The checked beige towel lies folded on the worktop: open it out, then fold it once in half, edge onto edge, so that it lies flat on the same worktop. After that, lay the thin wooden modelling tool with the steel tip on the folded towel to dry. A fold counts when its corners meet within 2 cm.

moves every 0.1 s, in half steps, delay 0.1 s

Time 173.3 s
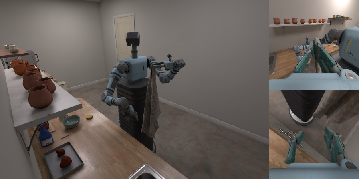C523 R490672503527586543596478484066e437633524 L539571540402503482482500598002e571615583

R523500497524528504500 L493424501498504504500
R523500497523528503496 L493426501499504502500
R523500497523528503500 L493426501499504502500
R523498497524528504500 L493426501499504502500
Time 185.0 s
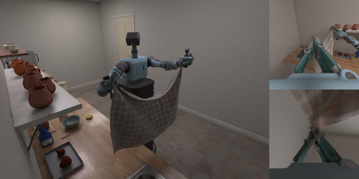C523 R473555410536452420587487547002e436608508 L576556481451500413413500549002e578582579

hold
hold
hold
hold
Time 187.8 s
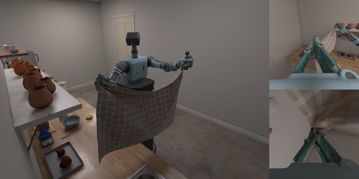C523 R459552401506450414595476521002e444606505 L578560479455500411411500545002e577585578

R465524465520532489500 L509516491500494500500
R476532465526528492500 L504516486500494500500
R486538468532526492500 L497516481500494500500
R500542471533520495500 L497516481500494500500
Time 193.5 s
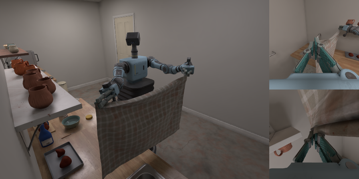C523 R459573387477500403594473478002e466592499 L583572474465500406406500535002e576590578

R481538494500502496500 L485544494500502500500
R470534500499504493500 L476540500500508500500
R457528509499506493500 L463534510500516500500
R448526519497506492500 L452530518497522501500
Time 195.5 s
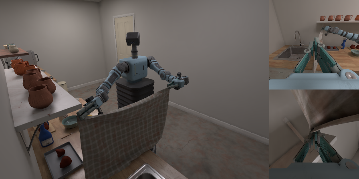C523 R431595399473496404585452478002e433611511 L558597485431494428428500570002e571606579

hold
hold
hold
hold
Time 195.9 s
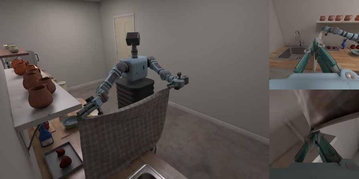C523 R431595399473496404585452478002e433611511 L559597484431494428428500569002e571606579

hold
hold
hold
hold
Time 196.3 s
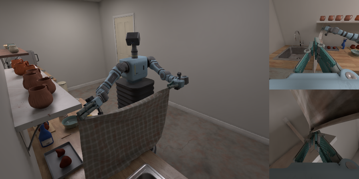C523 R431595399473496404585452478002e433611511 L559597484431494428428500569002e571606579

hold
hold
hold
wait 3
R495508507 L497508507497506501500
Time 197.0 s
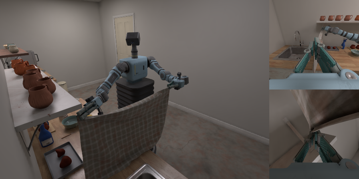C523 R431595399473496404585452478002e433611511 L559597484431494428428500569002e571606579

R489518515499500497500 L493518516497510503500
R483528523497502497500 L487530525497514503500
R478536530498502495500 L479538532497514501500
R476546535498502495500 L476548540499518502500
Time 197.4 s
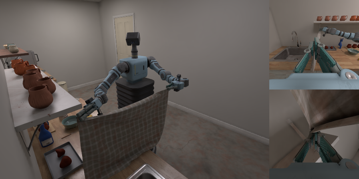C523 R429599402473495404584450479002e429612513 L557601488426491433433500574002e572606580

R474552539498504495500 L474554543499518502500
R471554540498504495500 L474558543498520504500
R471556540499504493500 L474558543499518502500
R471556542497502492500 L474558543500518500500
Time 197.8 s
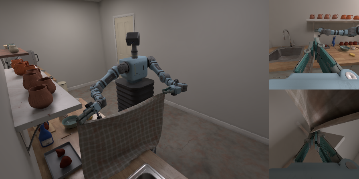C523 R424609409471494404582447478002e419610519 L552612496419489442442500581002e570613582

R471554542498502490500 L474556543500516500500
R471550542500500491500 L474554543500516500500
R471550542500502489500 L474552543500516500500
R472550544500502489500 L474552543501516498500
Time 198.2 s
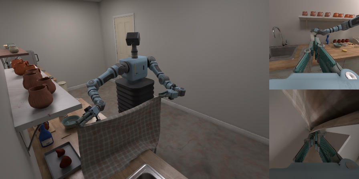C523 R418621418471495404579442480002e411605524 L546624504414489451451500587002e569619584

R472550544500502489500 L477552542501516498500
R473548545501500487500 L479552543501514498500
R473548545499500487500 L479550543500512500500
R473548545499502487500 L477550542500512500500
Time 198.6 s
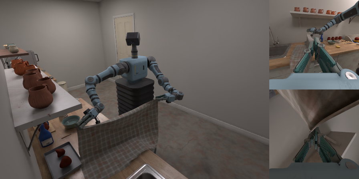C523 R413631427471497404574435480002e408597525 L542635512409489459459500591002e567623586

R472548544500502485500 L477550542500512500500
R472548542501502483500 L478550540501512498500
R472548542501502483500 L480550541501510498500
R473548545501500483500 L480550541501508498500
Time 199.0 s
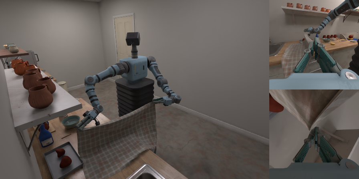C523 R408641436470500404566428480002e406597527 L537645520407489466466500594002e566628589

R473548545500500480500 L479548543500508500500
R473548545499500478500 L478548540500508500500
R473548545500500476500 L480550541501508498500
R473548545500500476500 L480548541
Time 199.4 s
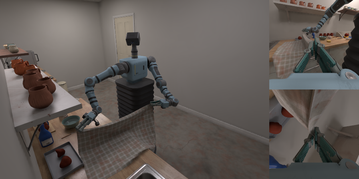C523 R402651445471503404555419480002e403601533 L533656529405489470470500595002e564632592

R473548545502500475500 L480548541499506497500
R473546545502502475500 L480548541
R473546545502502475500 L480548539501504498500
R474546543502502475500 L480550539502502496500
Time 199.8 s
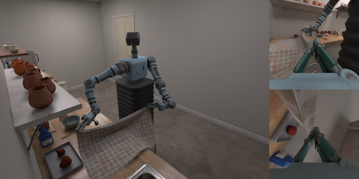C523 R397661454472509404540411480002e400605540 L528666537404489473473501596002e562636596

R473546545503504473500 L478550540
R473544545504506476500 L478548540
R475546546506508476500 L477550542501500498500
R476546544507508475500 L480550541502498496500
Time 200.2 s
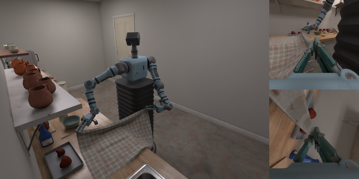C523 R391670463471516406523405477002e398609547 L524676545404490473473500596002e559641600

R475546546508508473500 L477550542502496496500
R473544547510508474500 L477552542501494498500
R473542547511508476500 L475554541501492498500
R474540543511508476500 L478552540502490496500
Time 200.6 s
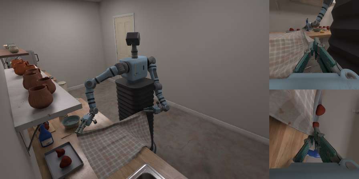C523 R386679473470526408504404471002e397611553 L519687554405492470469500595002e556646607

R478534540510506478500 L479548537502490496500
R481526533510506483500 L483538528502490496500
R487518525508504488500 L487528520502492496500
R492510512 L493514510
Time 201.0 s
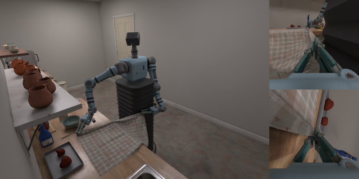C523 R382686480471536411490407466002e396611556 L515695560407494463463500593002e553650613

L498506504500498500500
hold
R501498498501500498500
hold
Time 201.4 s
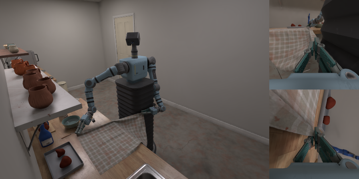C523 R381687481471537412489407465002e396611557 L514697561408495461461500592002e552651615

hold
hold
hold
R500502500
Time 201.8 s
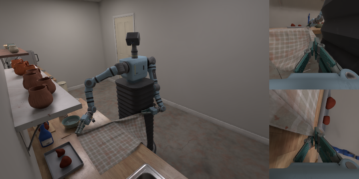C523 R381687481471538412488407464002e396610556 L514697561408495462461500592002e552651615

R501502498 L498500499
hold
hold
hold
hold
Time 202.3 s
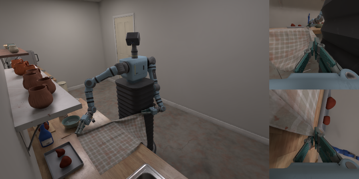C523 R381687481471538412488407464002e396610557 L514697561408495462461500592002e552651614

hold
hold
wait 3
R502500501 L505496493
R503500503 L508490486
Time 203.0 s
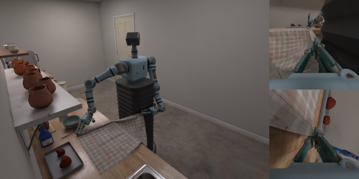C523 R381687481471538412488407464002e396610557 L514697561408495462461500592002e552651614

R505500504 L511484476
R505500504 L512482473501502498500
R506500507 L515478467
R506500507 L517474462501502498500
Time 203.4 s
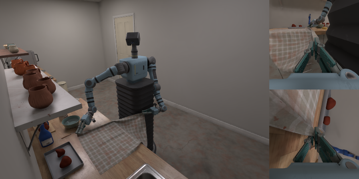C523 R382687482471538412488407464002e396610557 L517694556407496462462500593002e553649612

R506500507 L515472461501502498500
R507500505 L515470461501502498500
R507500505 L514470463501502498500
R505500504 L514470464
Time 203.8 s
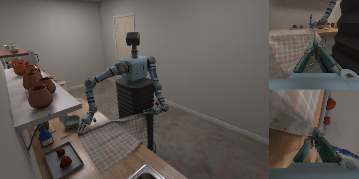C523 R383687483471538412488407464002e396610558 L520688548407497464464500593002e555646607

R503500503 L512468464501502498500
R503500503 L510466463
R501500503 L509466465
L509466465498502499500
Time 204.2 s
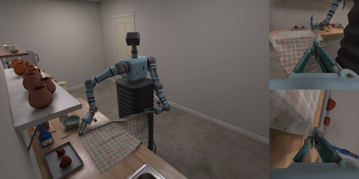C523 R384687484471538412488407464002e395610558 L522681541406498465465500594002e556643602

L508468466499502497500
L509470471501502498500
L505476478
L502482486500500500500
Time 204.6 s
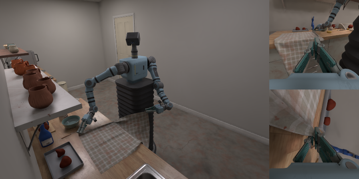C523 R384687484471538412488407464002e395611558 L524675534406500467467500594002e558639597

L501490492
hold
hold
hold
hold
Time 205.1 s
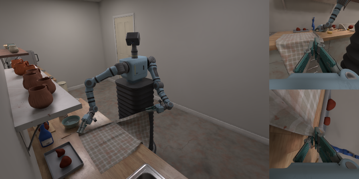C523 R384687484471538412488407464002e395611558 L524673532406500466466500594002e558638596

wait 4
R499492497500500500513
R500488496
R500490496
R499496502499502502500
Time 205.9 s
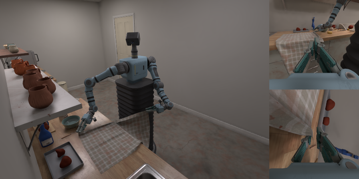C523 R384686483471538412488407464015e395609557 L524673533406500466466500594002e558638596

R496498518495512502500
R495498537492522503500
R490500546492526503500
R488496547490522507500
